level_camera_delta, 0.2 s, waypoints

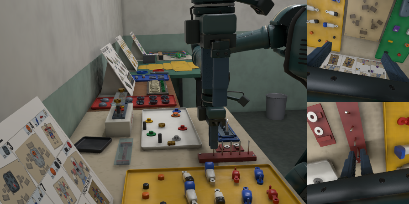R 163 377 902, 0 100 0, 2 0 -100, 11. L 94 124 527, 0 100 0, -1 0 -100, 110. Base. Camera 429, -1 26 97, 100 4 0

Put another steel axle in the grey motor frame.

R500500500500500500491 B500500500
